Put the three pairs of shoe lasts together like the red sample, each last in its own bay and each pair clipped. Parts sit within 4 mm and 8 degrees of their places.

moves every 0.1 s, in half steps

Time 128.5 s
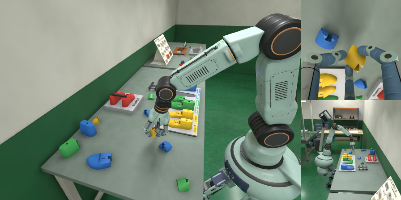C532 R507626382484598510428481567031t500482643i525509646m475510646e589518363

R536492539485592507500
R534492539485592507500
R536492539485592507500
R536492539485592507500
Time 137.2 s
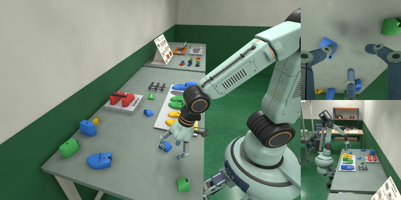C532 R525627357478598501452490413064t500460647i535520646m465520646e608513361

R502504460520410502500
R504504459518408502500
R506502459520408500500
R507502461520410500500
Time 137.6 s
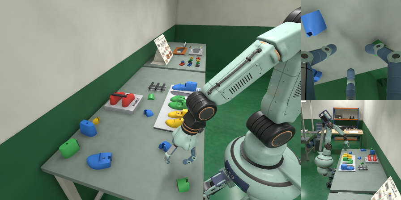C532 R526628349477597501520505402064t500460647i535520646m465520646e608513362

R507504461520410502500
R507504461520408502500
R508504459522408502500
R509502461522410502500
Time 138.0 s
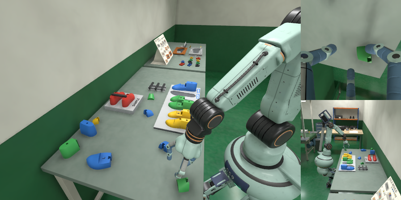C532 R528628340475597500577520440064t500460647i535520646m465520646e607514362

R509504463520414502500
R507506465518420502500
R504512474514440501500
R501516484510460501500
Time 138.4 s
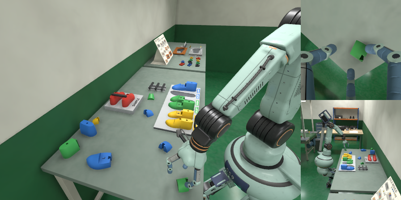C532 R529630333474597499597526495064t500460647i535520646m465520646e605514362

R499512492504480500500
R502504496500494500500
hold
hold
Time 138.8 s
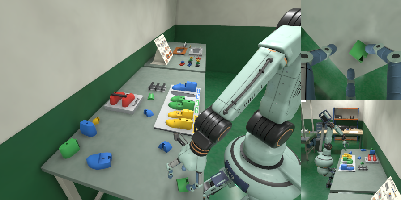C532 R529631332474597499596526505064t500460647i535520646m465520646e604514361

R498510500
R498522500
R498538500
R500546500
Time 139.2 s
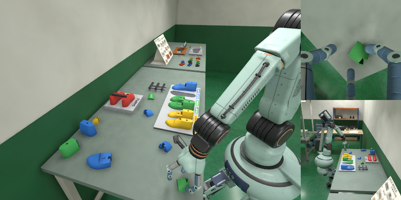C532 R528636332474597499596526504064t500460647i535520646m465520646e600515360

R500540500
R500528500
R500514500
hold
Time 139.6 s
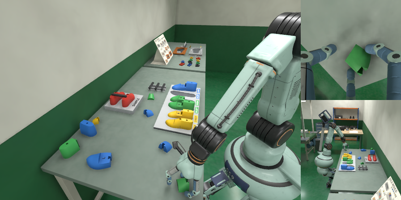C532 R528642332474597499597526504064t500460647i535520646m465520646e595516358

Rt500506499i495497500m505497500
Rt500513499i490494500m510494500
Rt500512500i490494500m510494500
Rt500511500i490494500m510494500
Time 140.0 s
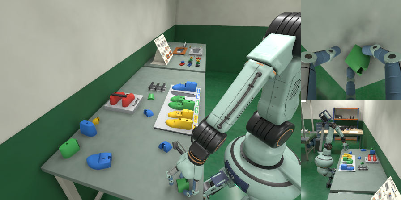C532 R528643332474597499596526504047t500471646i529515647m471516647e595516357

Rt500511501i501502500m499501500
Rt500500499i496500499m504500499
Rt500501498i491497497m509497497
Rt500503497i485493495m515493495
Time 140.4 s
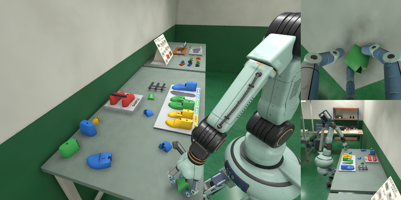C532 R528642332474597499596526504043t500476646i528515647m471515647e595516358

Rt500508496i482491493m518492493
hold
Ri483495494m517495494
Rt500503499
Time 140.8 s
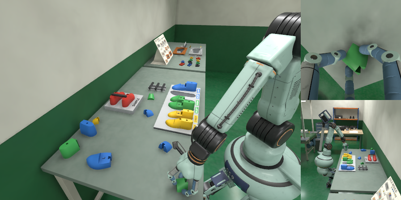C532 R528643332474597499596526504036t500481643i528511646m472511646e595516358

hold
hold
R500486500
R500472502500502500500i482496494
R501458508498510500500
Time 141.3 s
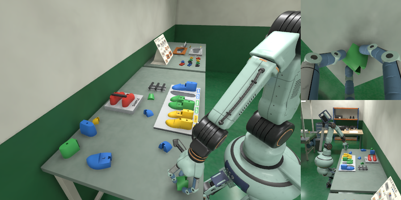C532 R529638332474597499597526503036t500481643i528511646m472511646e598516359

R501454516496520498500
R503462530490538499500t500502499
R506478544486556499500
R507486556482570498500
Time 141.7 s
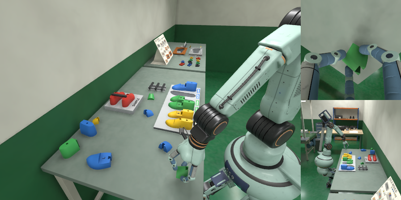C532 R530631340474597499592524468036t500481643i528511646m472511646e606514362

R507490562480580498500
R510490563482582498500
R510490563482582498500m518496494
R508488566482582498500
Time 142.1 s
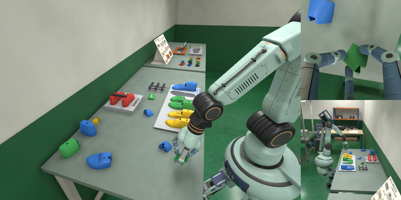C532 R532629354475597499555513417036t500481643i528511646m472511646e612513362

R508490566482582498500
R509490559484576499500
R507492552486566499500
R503494536490546499500i482497494
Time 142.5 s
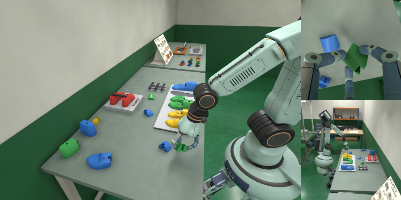C532 R534627366476597500504501400036t500481643i528511646m472511646e616513360

R502496520494528499500
R501498510498514498500
R500498504m518497494
hold
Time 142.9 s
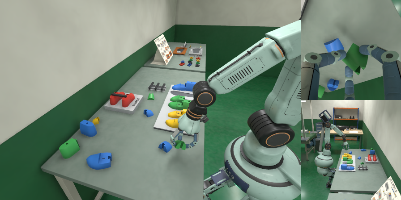C532 R534627368477597500495499400036t500481643i527511646m472511646e616513360

hold
B501500500
B506496500
B514489500
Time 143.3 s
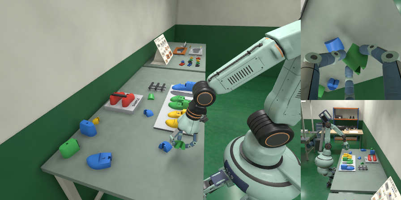C532 R532627368477597500495499400036t500481643i528511646m472511646e615513360

B524481500
B533474499
B539470499
B541469500
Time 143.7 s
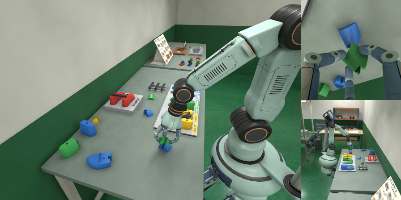C532 R514627375477597500495499400036t500481643i527511646m472511646e599513366

B540469500
B536472499
B530477499
B521484500
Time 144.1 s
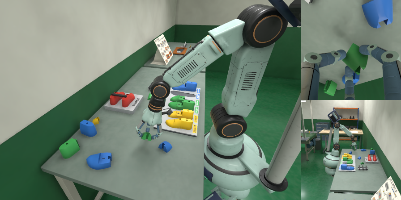C532 R496627381477597500495499400036t500481643i527511646m472511646e580513372

B512491500
hold
hold
hold
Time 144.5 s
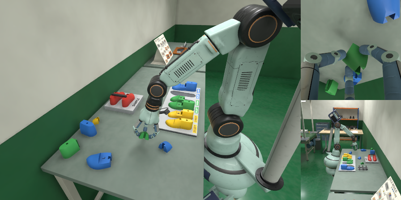C532 R494627382477597500495499400036t500481643i527511646m472511646e577513374

hold
hold
Rt500502500
hold
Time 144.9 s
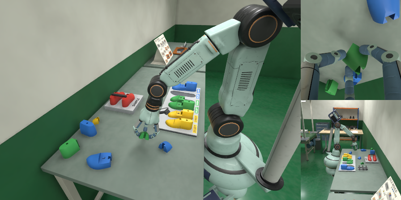C532 R494627382477597500495499400036t500481644i527511646m472511646e577513374

Rm519498494
hold
Rt500502499
R496500504498506500500i481497493m518497494
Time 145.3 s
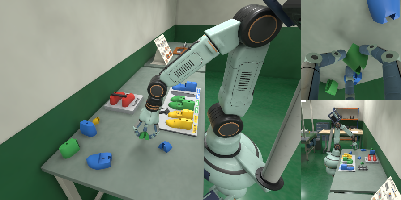C532 R494627382477597500495499400036t500481644i528511646m472512646e577513374

R489498513496518500500
R476496526492536499500
R466496543488558499500
R467496557484576499500
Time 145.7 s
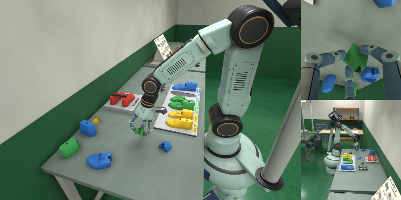C532 R489626389478597501461492408036t500481644i528511646m472512646e572513373

R482494568482588500500
R498494568480590502500i481498493
R512494567480592502500
R518494569482592500500
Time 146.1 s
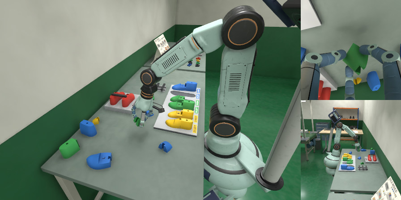C532 R489625404478597501412480456036t500481644i528511646m472512646e567514373

R520494567482590500500
R522494566482592500500
R526494566482592500500
R532496563482592500500
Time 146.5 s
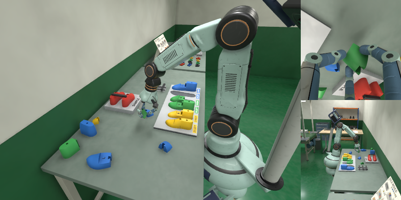C532 R494623418479598501406479526036t500481644i527512646m472512646e565514373

R535496561484592499500
R537496559484592499500
R537496559484592501500
R541496559484592501500
